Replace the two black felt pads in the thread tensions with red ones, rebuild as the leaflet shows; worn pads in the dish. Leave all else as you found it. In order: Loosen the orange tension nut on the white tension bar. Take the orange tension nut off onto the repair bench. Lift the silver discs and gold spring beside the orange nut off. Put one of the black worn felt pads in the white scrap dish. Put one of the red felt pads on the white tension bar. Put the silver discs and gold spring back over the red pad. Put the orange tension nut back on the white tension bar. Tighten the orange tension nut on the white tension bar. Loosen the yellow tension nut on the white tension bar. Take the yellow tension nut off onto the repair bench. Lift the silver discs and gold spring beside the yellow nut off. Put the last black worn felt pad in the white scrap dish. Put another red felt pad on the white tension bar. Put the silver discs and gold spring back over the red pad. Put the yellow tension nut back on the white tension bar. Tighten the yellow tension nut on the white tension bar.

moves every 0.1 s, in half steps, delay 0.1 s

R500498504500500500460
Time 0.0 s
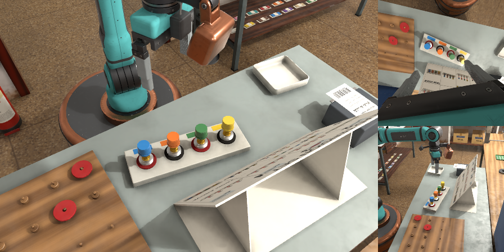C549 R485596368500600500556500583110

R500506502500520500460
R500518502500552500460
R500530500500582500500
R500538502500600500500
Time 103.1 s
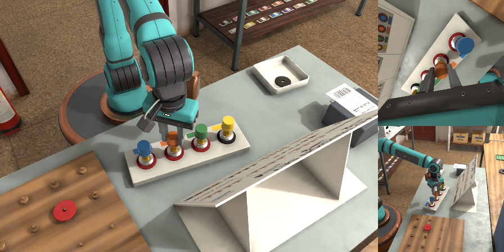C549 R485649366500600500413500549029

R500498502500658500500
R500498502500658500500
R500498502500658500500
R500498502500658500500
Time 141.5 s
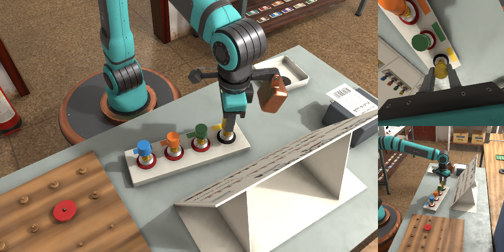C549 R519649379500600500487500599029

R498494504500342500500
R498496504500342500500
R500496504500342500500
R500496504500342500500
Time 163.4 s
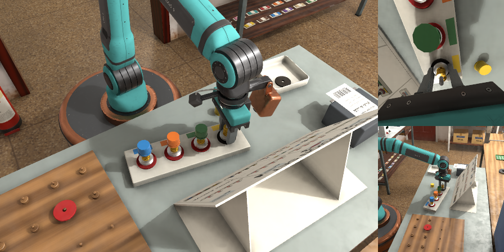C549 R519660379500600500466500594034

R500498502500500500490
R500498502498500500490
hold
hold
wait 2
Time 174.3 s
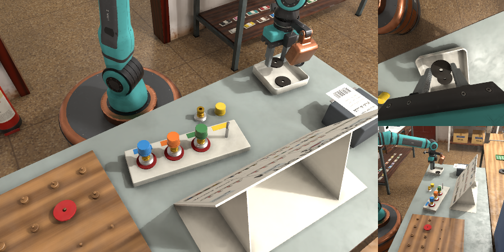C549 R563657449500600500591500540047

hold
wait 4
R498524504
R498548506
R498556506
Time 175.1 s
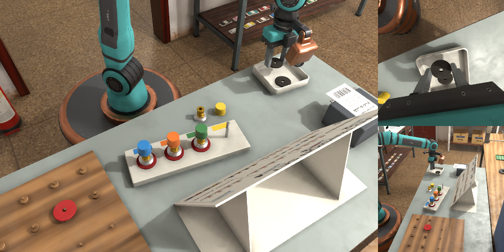C549 R563658449500600500591500540047

R498544504
R498524502
R498510502500500500514
R500504502500500500508
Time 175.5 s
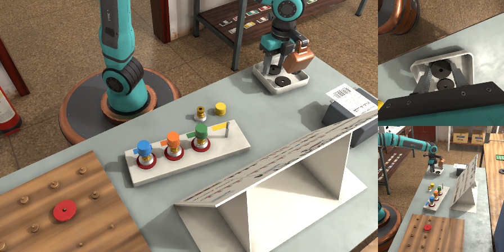C549 R563665450500600500591500540047

hold
hold
R498498500
hold
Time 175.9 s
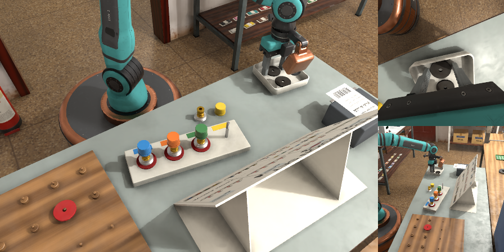C549 R563666450500600500591500540055

hold
R496470500
R492444498500498500509
R465426481500492500500
R435428460500482500500
R402450437500474500500
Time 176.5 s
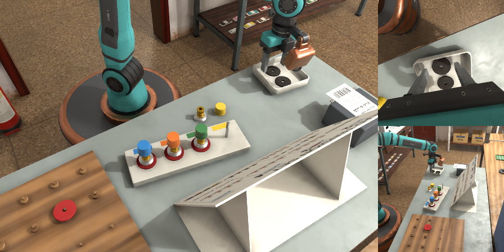C549 R562660449500600500591500541064

R381472422500468500500
R371488414500464500500
R367494410500464500500
R363496408498462500500
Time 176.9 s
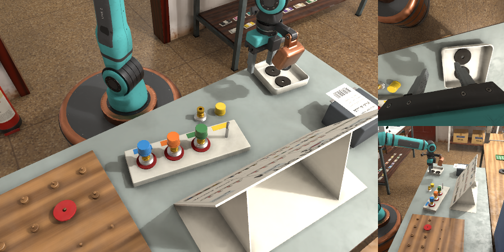C549 R544654437500600500583500556064

R361498408498462500500
R359498410498462500500
R359496410498462500500
R361496410498462502500
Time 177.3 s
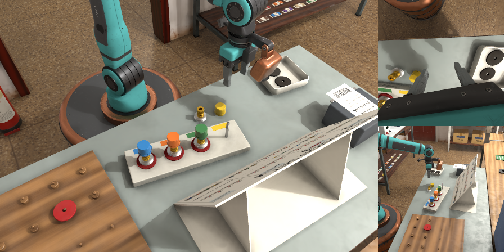C549 R524654424501600500570499571064

R363496410498462502500
R363496410498462502500
R363496412498462502500
R361498410498462502500
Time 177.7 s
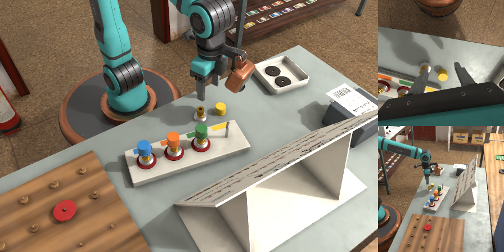C549 R506654412501600500557499582064

R361498410498462502500
R361500408500462502500
R361500408500462502500
R361500406500462502500
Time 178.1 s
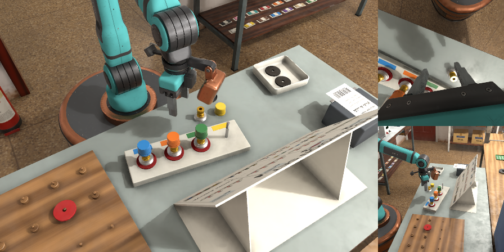C549 R486653398501600500539499592064

R363498402498462502500
R369498398498462502500
R376498392498462502500
R386502384498462502500
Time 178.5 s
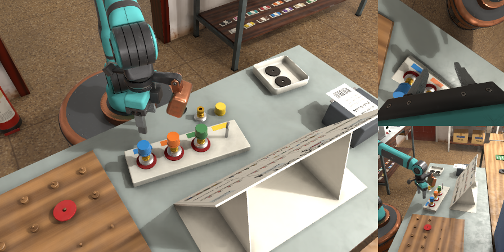C549 R465653384501600501520499598064

R396502375498462502500
R404502367498462502500
R409502361498462502500
R411500359498462502500
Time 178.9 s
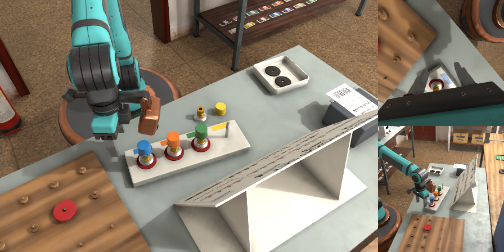C549 R448654363501600500498500600064

R411500361498462500500
R412500363498462500500
R414500369500464500500
R426500386500470502500
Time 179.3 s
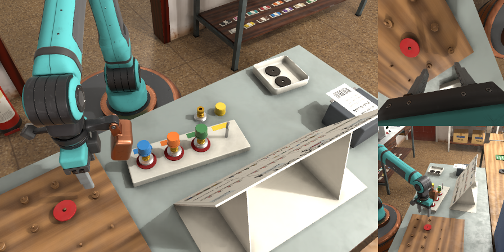C549 R436654345501600500481500598064

R445500412500476502500
R466498445
hold
hold
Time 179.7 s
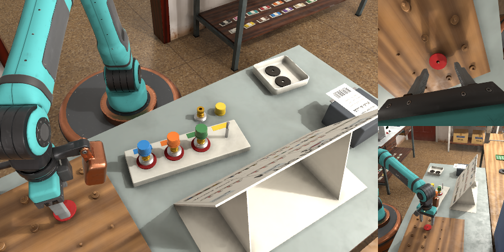C549 R427655329500600501467499594064

hold
hold
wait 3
R502496504
hold
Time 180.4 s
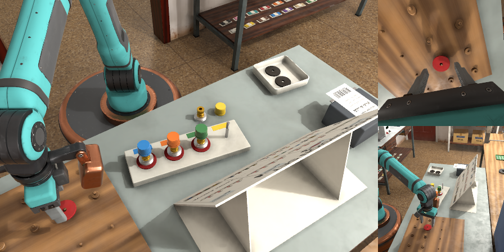C549 R426655328500600500466500594064

hold
hold
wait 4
R498524502
R496546502
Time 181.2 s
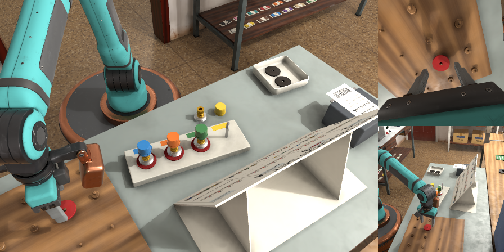C549 R426655328500600500466500594064

R496554502
R496540502
R498522504
R498510504
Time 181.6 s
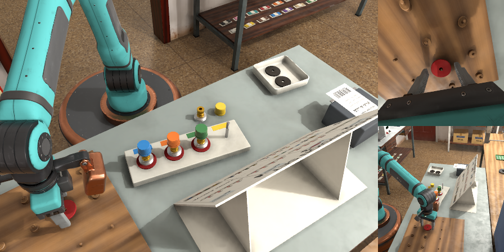C549 R426662328500600501466500594064

hold
hold
R500498502
R500498502498500500460
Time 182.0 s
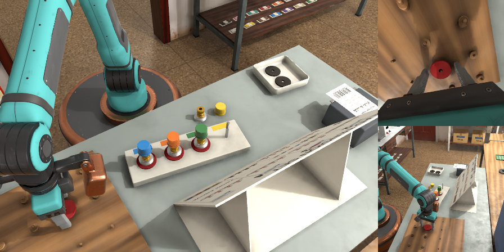C549 R425663328500600500466500594064

R500498502498500500460
R500496502500500500460
R500496502500500500490
R500496502500500500490
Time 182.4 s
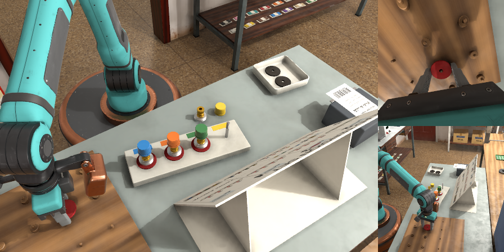C549 R425663328500600500466500594049

R500498502500500500490
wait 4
R498482504
R498464504
R498430502
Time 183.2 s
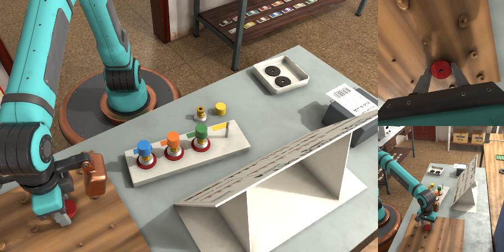C549 R425662328500600500466500594049

R502400504
R522382513
R547384527
R581416543
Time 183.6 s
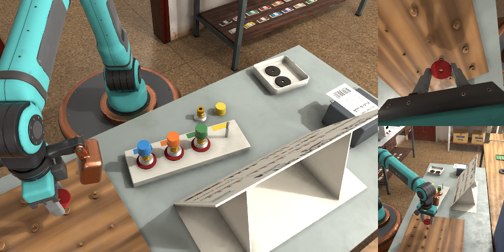C549 R427649329500600500466500594049

R606452555
R624480566
R632492572
R635496578
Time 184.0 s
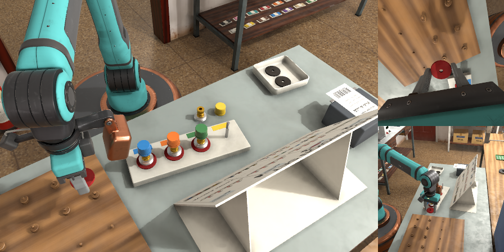C549 R442641337499600500466500594049

R635494580
R635496582
R635496582
R637498580
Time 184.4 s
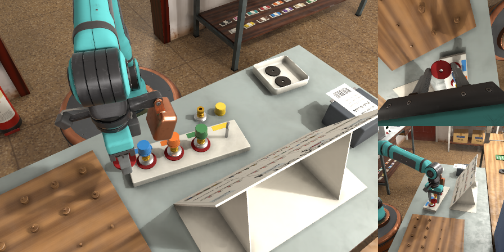C549 R462641348499600500466500594049

R639498578
R641498578
R643498577
R641498580
